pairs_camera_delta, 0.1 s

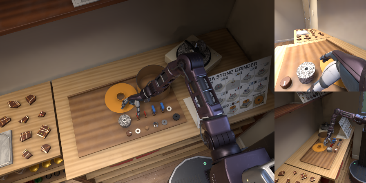R -37 104 1171, -23 88 42, -89 -37 27, 81, tips 13 -9 104, 20 87 105, 5 88 106, -9 34 55, -18 33 50. Base. Camera 1156, -7 -47 -88

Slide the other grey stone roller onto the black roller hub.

position x=-6 y=+7 z=-1 thumb thumb_x=+0 thumb_y=+0 thumb_z=+0 index index_x=+0 index_y=+0 index_z=+1 little little_x=+0 little_y=+0 little_z=+0 | base forward=+0 left=+0 turn_left=+0.0
